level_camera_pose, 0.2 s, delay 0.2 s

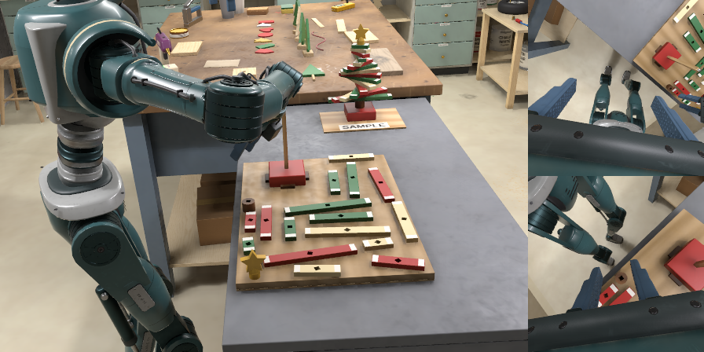R -83 537 1151, -47 83 28, 53 1 85, 42. L -125 278 1482, 0 100 0, 44 0 -90, 110. Base. Camera 708, -3 47 88, 100 7 0
R479634538453583528553501585042 L469569620500600500544500410110 B500500500

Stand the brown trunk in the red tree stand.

R480652537454574549574501568042
